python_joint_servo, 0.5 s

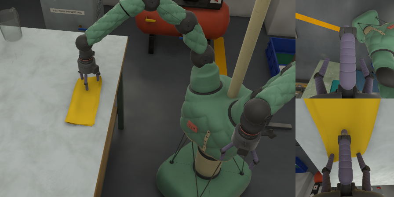R joints 31 18 16 83 -21 54 -95, 475 -500 845, 0 0 -100, 96 -27 0, 78. L joints 3 -8 3 112 -21 73 4, 369 301 1046, 0 0 -100, 0 -100 0, 102. Torso joints 96. Camera 1048 569 2027, -46 -50 -73, -77 64 4
right.servo_j([0.547, 0.310, 0.281, 1.452, -0.372, 0.943, -1.652])
right.gripper.move(0.078)
left.servo_j([0.048, -0.141, 0.055, 1.956, -0.365, 1.272, 0.064])
left.gripper.move(0.102)
torso.move(0.096)

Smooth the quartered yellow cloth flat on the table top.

right.servo_j([0.561, 0.327, 0.296, 1.454, -0.379, 0.907, -1.650])
right.gripper.move(0.086)
